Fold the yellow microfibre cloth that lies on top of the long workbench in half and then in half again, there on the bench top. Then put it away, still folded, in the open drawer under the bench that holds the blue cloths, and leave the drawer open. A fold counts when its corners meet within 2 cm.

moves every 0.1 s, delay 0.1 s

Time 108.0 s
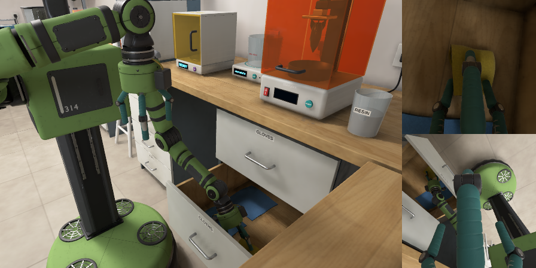C528 R469567384500600500422500437102e408527354 L537706416542579456470466411056e465626480

L500500500
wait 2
L499500500501500498495
L497499499502500496490
L496499499502500495500
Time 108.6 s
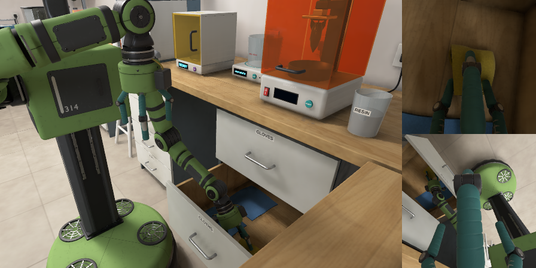C528 R469567384500600500422500437102e408527354 L537705416543579456470467411049e465626480

L495500499502499496495
L496501499500498498500
L496502499498497501497
L497504499493498506500
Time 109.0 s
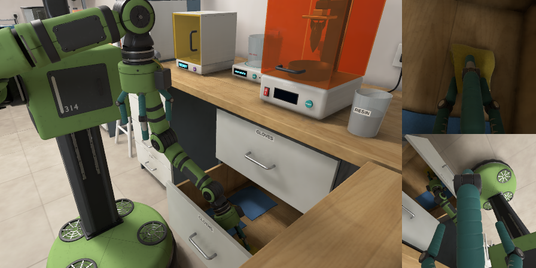C528 R469567384500600500422500437102e408527354 L535705415547578458470469410038e461627479

L498505500488498511500
L500505501485499514500
L501504501485499515500
L502503502489500511500
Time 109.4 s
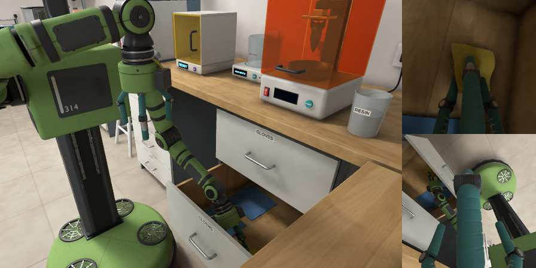C528 R469567384500600500422500437102e408527354 L535706415541577451475458413038e465626482

L501502502494500507500
hold
hold
hold
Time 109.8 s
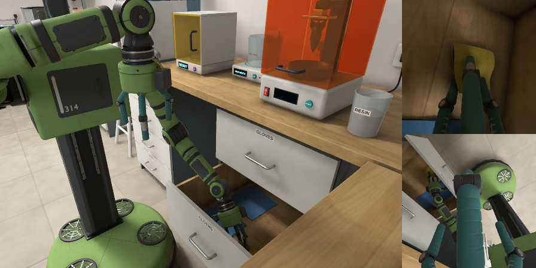C528 R469567384500600500422500437102e408527354 L535707416534575444479447417038e472624485

hold
L499500499502503499507e505498502
L498500498504506499514
L497500496505508498500
L497500495506509498522
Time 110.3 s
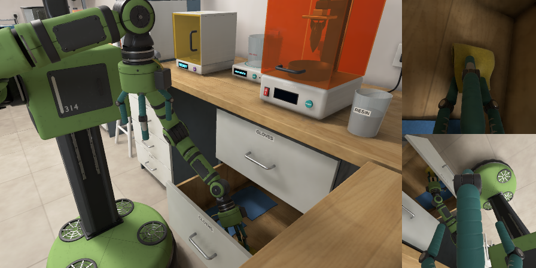C528 R469567384500600500422500437102e408527354 L535707416533576444477449417038e473623486

L497500494507509497500
L496501493508509496529
L495502493509508495500
L495502493509507495506
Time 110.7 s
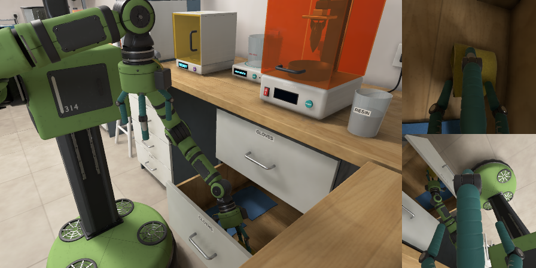C528 R469567384500600500422500437102e408527354 L534707414530579446468455416068e475623485

L496502493508506495500
L498502494507504496500
L498502495505502497500
L499502496503501497500
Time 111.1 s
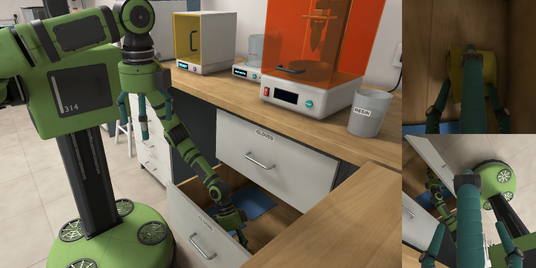C528 R469567384500600500422500437102e408527354 L533708412530582452460465415074e474624482

hold
L500501499501500499503
hold
hold
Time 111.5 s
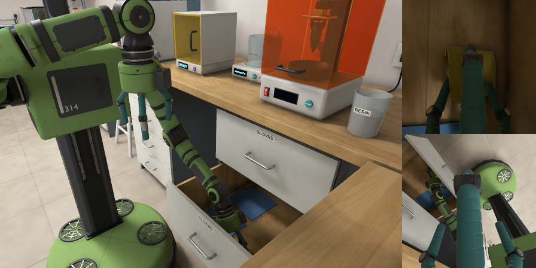C528 R469567384500600500422500437102e408527354 L532708411532583454458468415074e473624481

L500501500500500500497
hold
hold
L500501500
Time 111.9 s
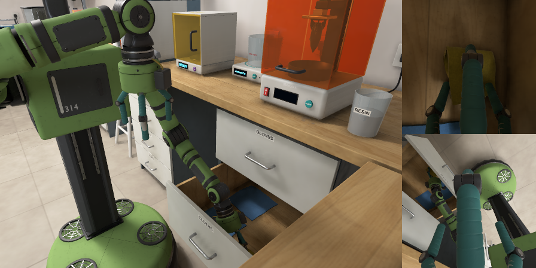C528 R469567384500600500422500437102e408527354 L532708411531583454459468415074e473624480

hold
hold
L502501500501500499507
L503501500502500498514
L505501500502500497500
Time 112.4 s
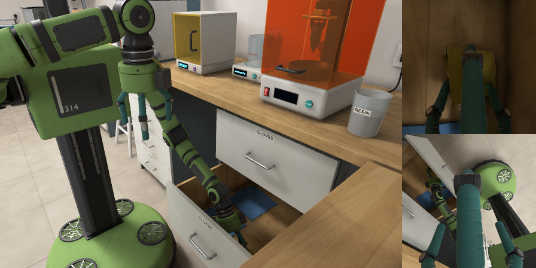C528 R469567384500600500422500437102e408527354 L532708411532583454458469415080e473624480

L505501500502500498508
L506501500502500498500
L506501499503500499506
L506501499503500499500
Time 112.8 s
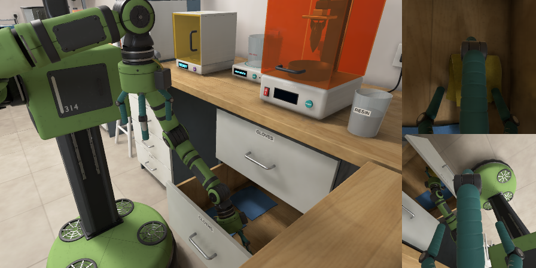C528 R469567384500600500422500437102e408527354 L534708411533583456458471414099e473624479

L506501499503499499500
hold
hold
L502501500
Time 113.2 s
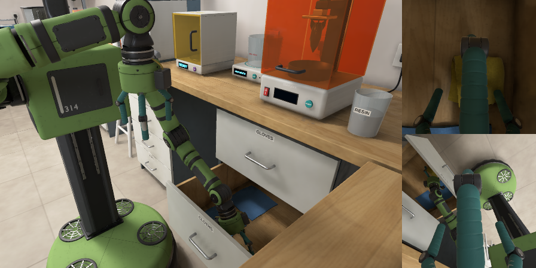C528 R469567384500600500422500437102e408527354 L535708411534584458458474413102e474624477

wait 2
L502501501
L504500502500501500500
L506500503
L508500505
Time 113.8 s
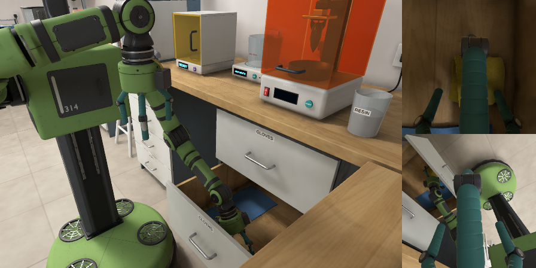C528 R469567384500600500422500437102e408527354 L536708411534584458458474413102e474624477

L508501506
L508501506
L507501506
L507500505
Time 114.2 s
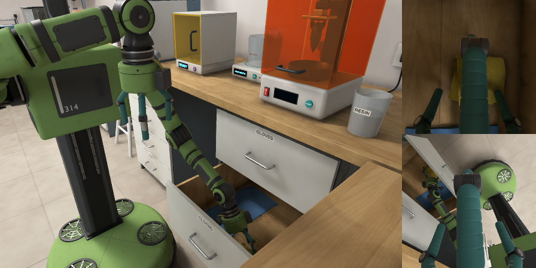C528 R469567384500600500422500437102e408527354 L538708413533584458458474413102e476623478

L505497504
L503493502499499499500
L500489502499499500500
L498486503498498501488
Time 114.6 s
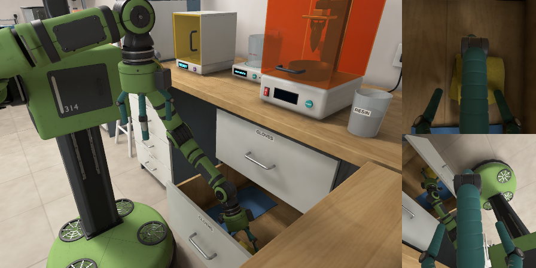C528 R469567384500600500422500437102e408527354 L540707414534584458458474413102e477622479

L495486507499499501500
L491488512499500501478
L488493516500502500500
L487498517500502500488
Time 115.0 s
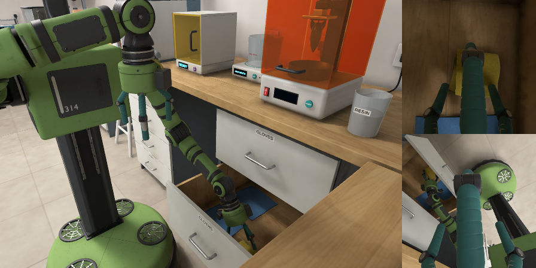C528 R469567384500600500422500437102e408527354 L538703416533584457459472413076e475623484

L488502515500502499500
L490504511
L494504507
hold
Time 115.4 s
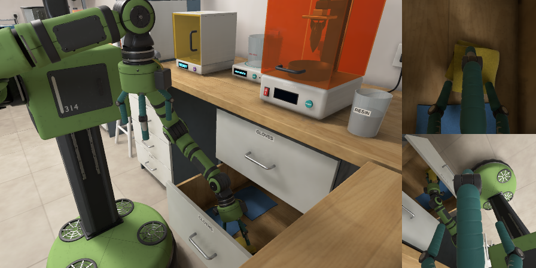C528 R469567384500600500422500437102e408527354 L534703421533584457457473414068e472623490

hold
hold
hold
L498500499503503500492
L496501498504505501486
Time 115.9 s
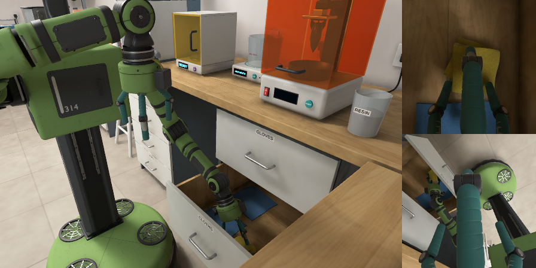C528 R469567384500600500422500437102e408527354 L534704421533584457457473414068e472623490

L496502497503507504500
L497504498500507508500
L499505499499506510500
L499505499498505510497
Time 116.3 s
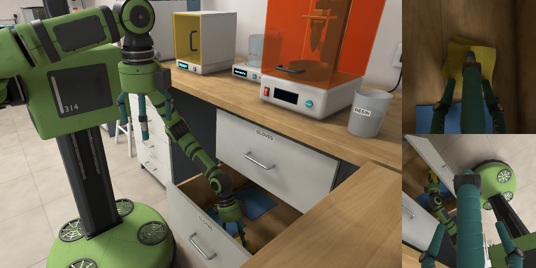C528 R469567384500600500422500437102e408527354 L533704420526586457452473416054e474622490

L500503497499506507500
L500502495499509504500
L502500493500511501500
L502501493500513500500
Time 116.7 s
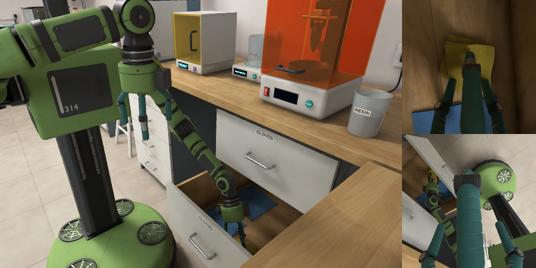C528 R469567384500600500422500437102e408527354 L532705420517587454449468420051e480620489

L502500492500514500500
L502500492500514500500
L502499492500513500500
L501499493500511500500
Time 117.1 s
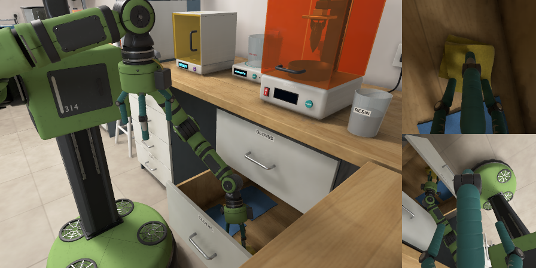C528 R469567384500600500422500437102e408527354 L533705417510587452438468429051e484619485

L500496496500508499500
L500493498501504498500
L500488499501502497500
L499486500501500496497
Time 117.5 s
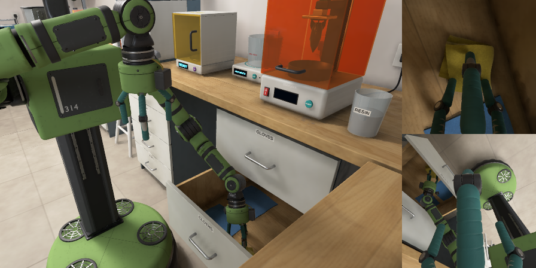C528 R469567384500600500422500437102e408527354 L533704416507587452431469434051e486618484

L499486505500498495496
L498488511498495494496
L496493517496492493500
L495498519495491494500
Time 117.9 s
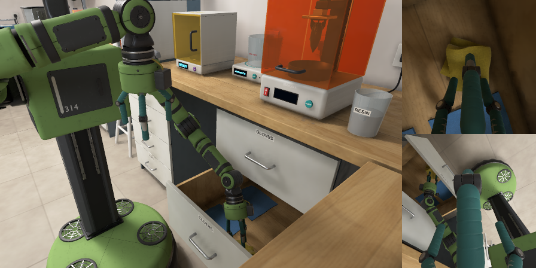C528 R469567384500600500422500437102e408527354 L533700417513587452432473432045e484618489

L495500515496493496500
hold
hold
hold
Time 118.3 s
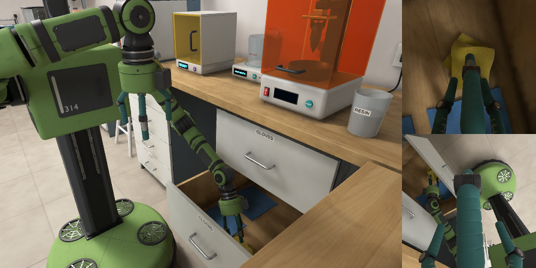C528 R469567384500600500422500437102e408527354 L532700422520584450435473429045e479618496

hold
L500504500503499501497
L500508499505498501497
L500508496506498498500
L501506493506499493500
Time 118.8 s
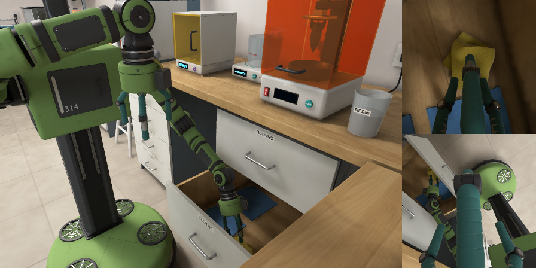C528 R469567384500600500422500437102e408527354 L532701422520585452436474428042e479619496

L503504490505500492500
L504502487503500493500
L506501486
L506500485501500498500
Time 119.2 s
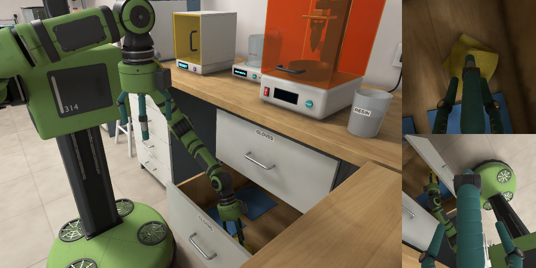C528 R469567384500600500422500437102e408527354 L532702419526586457435482426042e477621491

L506500485
L506500485
L506500486
L505500488500500501500
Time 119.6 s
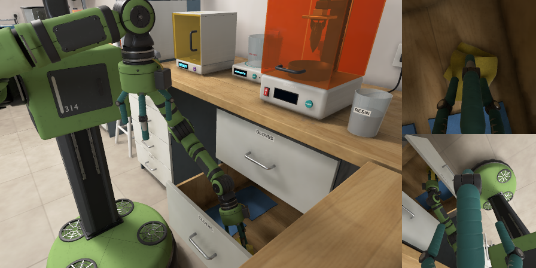C528 R469567384500600500422500437102e408527354 L534702415528586457435484426042e478621487

L504497493498500505500
L503493497496500510500
L503487500496500509500
L502483501
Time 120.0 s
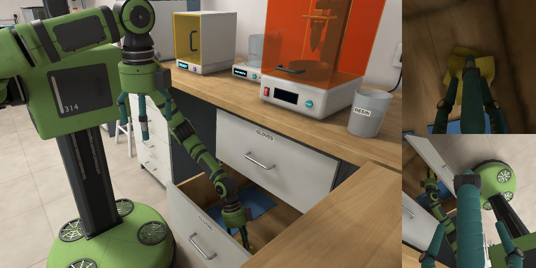C528 R469567384500600500422500437102e408527354 L536702412524587456436481426042e481620484

L500482503
L498484508
L496490515
L494495522
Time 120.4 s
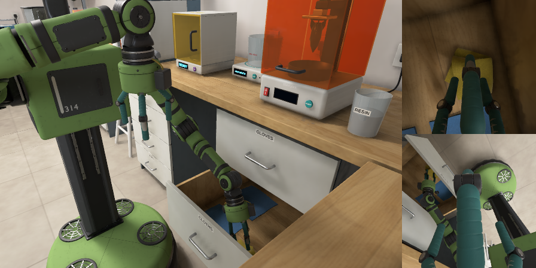C528 R469567384500600500422500437102e408527354 L536697412520587454437475426042e482619487

L493500524
L493503522
L495503515
L497503508
